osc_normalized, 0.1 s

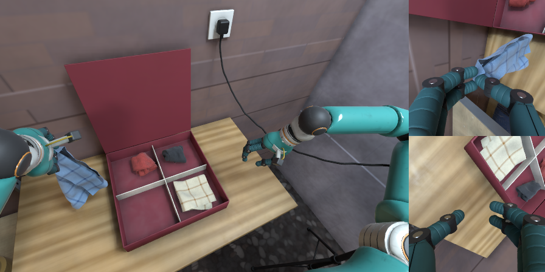R 466 -182 907, 29 29 -91, 65 64 41, 36, tips 0 -27 146, 12 26 147, -12 25 147. L 650 326 1053, 67 0 -75, -75 -1 -67, 0, tips 0 6 143, 12 -6 145, -12 -6 145. Base. Camera 252 191 1447, 53 -39 -75, -51 -85 8

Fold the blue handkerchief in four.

[0.000, 0.000, 0.000, 0.000, 0.000, 0.000, 0.43, 0.000, 0.000, 0.000, 0.000, 0.000, 0.000, 0.000, 0.000, 0.000, -0.045, -0.016, 0.100, -0.006, -0.069, -0.016, 0.99, 0.000, 0.000, 0.000, 0.000, 0.000, 0.000, 0.000, 0.000, 0.000, 0.000, 0.000, 0.000]
